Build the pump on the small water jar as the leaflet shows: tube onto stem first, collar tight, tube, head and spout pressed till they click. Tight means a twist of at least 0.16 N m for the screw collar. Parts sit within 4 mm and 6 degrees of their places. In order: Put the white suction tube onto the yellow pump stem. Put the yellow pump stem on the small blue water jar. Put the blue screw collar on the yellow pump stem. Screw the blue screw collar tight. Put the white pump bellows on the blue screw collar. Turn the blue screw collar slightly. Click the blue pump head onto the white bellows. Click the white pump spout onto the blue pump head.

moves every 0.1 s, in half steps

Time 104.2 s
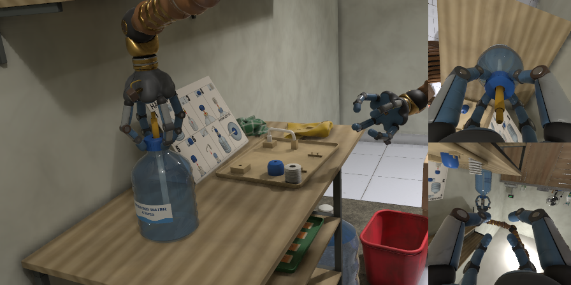C519 R605617597423497436551438441060t500460679i540500679m500539679r460500679e744558641 L456595529500600500417500445058t500540678i539500678m500462678r461500678e516498449

L504504501500514500500
L504504499500526500500
L502504500500530500500e497494503
L502504500500530500500
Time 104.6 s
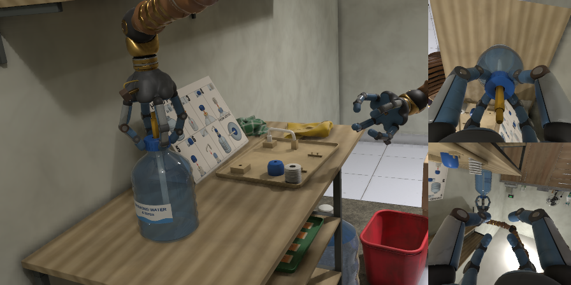C519 R605617597423497436551438441060t500460679i540500679m500539679r460500679e744558641 L456595529500600499409500459058t500540678i539500678m500462678r461500678e516497449

L504504501500518500500
hold
hold
L504504501502514499500
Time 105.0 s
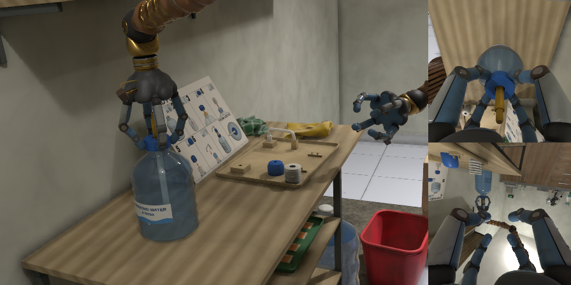C519 R605617597423497436551438441060t500460679i540500679m500539679r460500679e744558641 L456595529500600500405500468058t500540678i539500678m500462678r461500678e516496449

L504504501500528498500
L504504501500532500500
L502504500500530500500
L502504500500518500500
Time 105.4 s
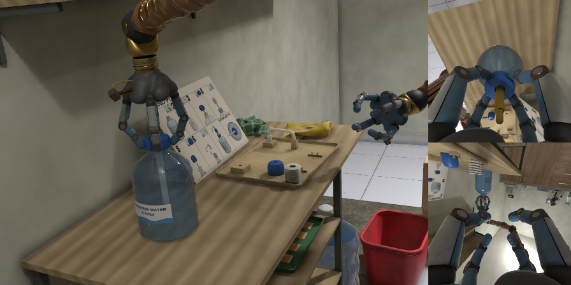C519 R605617597423497436551438441060t500460679i540500679m500539679r460500679e744558641 L456595529500600500401500488058t500540678i539500678m500462678r461500678e516496449

hold
hold
L502504500500514500500e497496503
L504504501500528500500
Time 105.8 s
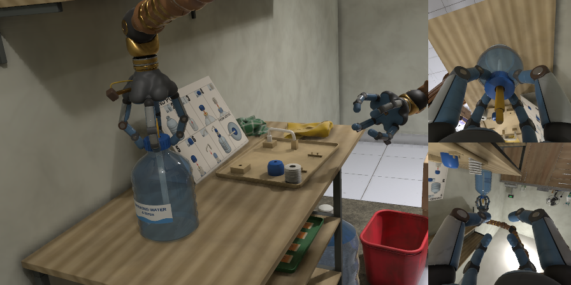C519 R605617597423497436551438441060t500460679i540500679m500539679r460500679e744558641 L456595529500600500400500498058t500540678i539500678m500462678r461500678e515495449

L504504501500530500500
L504504501500528500500
L504504501500518498500
hold
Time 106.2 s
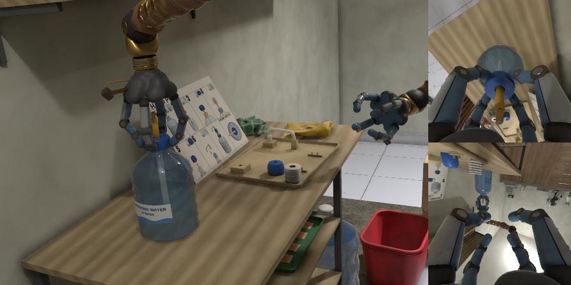C519 R605617597423497436551438441060t500460679i540500679m500539679r460500679e744558641 L456595529500600500401500514058t500540678i539500678m500462678r461500678e515494449

L503504503500502500500
hold
L504504501500502500500
L504504501500514500500
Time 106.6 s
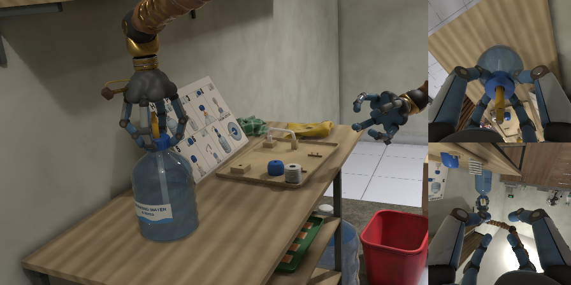C519 R605617597423497436551438441060t500460679i540500679m500539679r460500679e744558641 L456595529500600499401500515058t500540678i539500678m500462678r461500678e515494449

L504504501500526500500e497496505
L504504501500530500500
L504504501500530498500
L504504501500518498500
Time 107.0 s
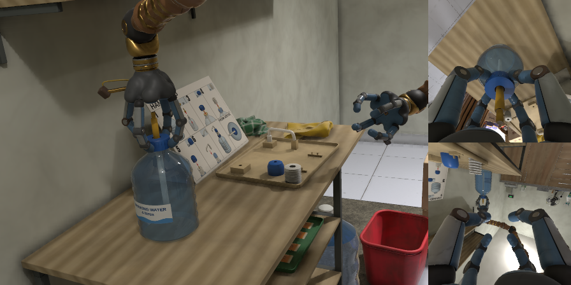C519 R605617597423497436551438441060t500460679i540500679m500539679r460500679e744558641 L456595529500600500407500537058t500540678i539500678m500462678r461500678e515493449

hold
hold
L503504503500514500500
L503506503500528500500
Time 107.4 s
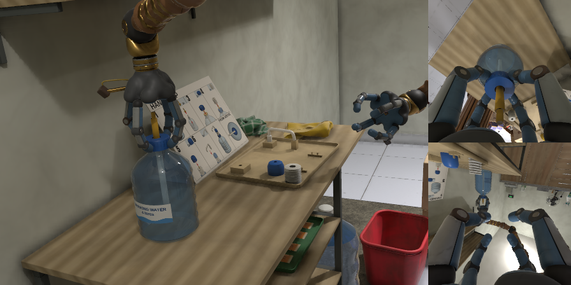C519 R605617597423497436551438441060t500460679i540500679m500539679r460500679e744558641 L456595529500600500411500545058t500540678i539500678m500462678r461500678e515493449

L501506502500532500500i465502482r535499482
L502506500500530500500e497496505
L502506500500518500500
hold
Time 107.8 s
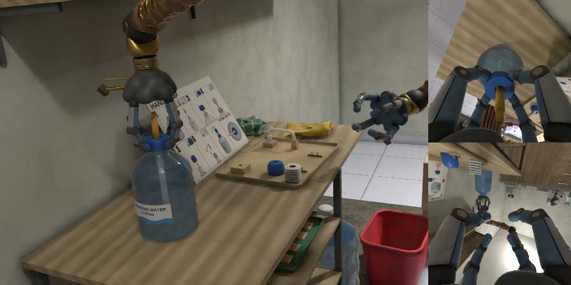C519 R605617597423497436551438441060t500460679i540500679m500539679r460500679e744558641 L456595529500600500420500559058t500540678i539500678m500462678r461500678e515492449

hold
L504506501500514500500
L503506503500526500500
L503504503500530500500
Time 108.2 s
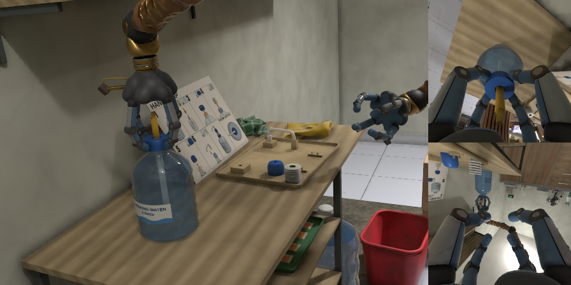C519 R605617597423497436551438441060t500460679i540500679m500539679r460500679e744558641 L456595529500600500426500567058t500540678i539500678m500462678r461500678e515492449

L503504503500530500500
L504506501500520500500
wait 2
L503504503
Lt500480491i473502487m500529486r527500487
L503500503t500493498i490501497m500510497r510500497
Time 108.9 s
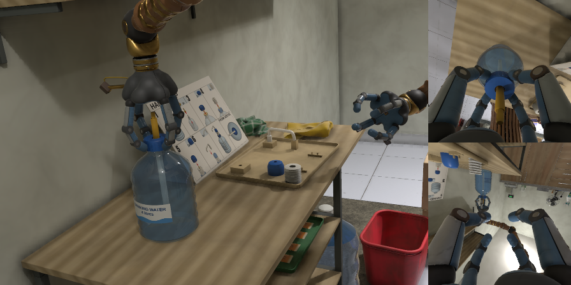C519 R605617597423497436551438441060t500460679i540500679m500539679r460500679e744558641 L456595529500600500436500577058t500540678i539500678m500462678r461500678e514492449

L504496501t500501500i501500500m500500501r499500500
Lt500501500i501500500m500499500
Lt500502500i501500500m500499500r499500500
Lt500502499i501500499m500498499r498500499
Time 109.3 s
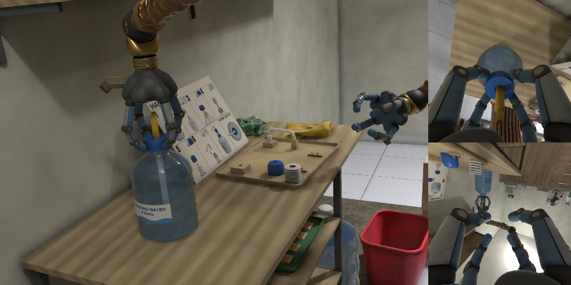C519 R605617597423497436551438441060t500460679i540500679m500539679r460500679e744558641 L456595529500600500436500577064t500542679i542500679m500459679r459500679e515491449

Lt500505500i505500500m500493500r494500500
Lt500507500i509500500m500490499r491500500
Lm500492500
Li504500500m500496500r496500500
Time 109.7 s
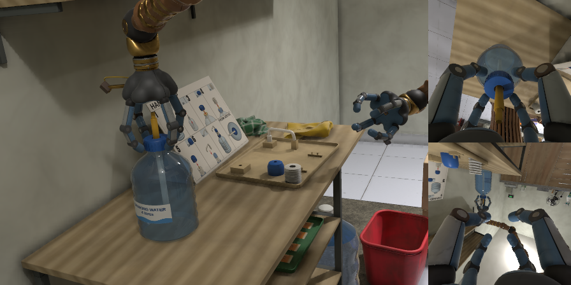C519 R605617597423497436551438441060t500460679i540500679m500539679r460500679e744558641 L456595529500600500436500577079t500549679i550500678m500450679r451500679e515492449

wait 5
L502500500
hold
L504498501
hold
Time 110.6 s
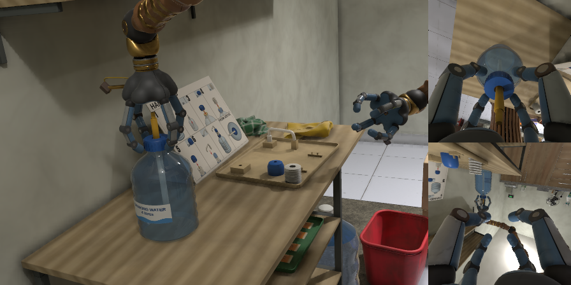C519 R605617597423497436551438441060t500460679i540500679m500539679r460500679e744558641 L456595529500600500436500577080t500550679i550500678m500450679r451500679e515492449

L502498499500480500500e497498505
L502498499500444500500
L504498501500422500500
L504498501500416500500e502510500
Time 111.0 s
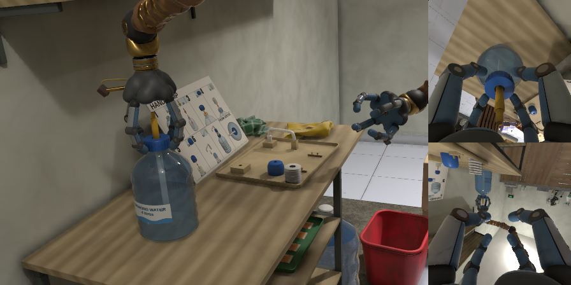C519 R605617597423497436551438441060t500460679i540500679m500539679r460500679e744558641 L456595529500600500417500556080t500550679i550500678m500450679r451500679e515493449

L502498500500416500500
L502498500500416500500
L504498501500416500500e502510500
L502498499500416500500
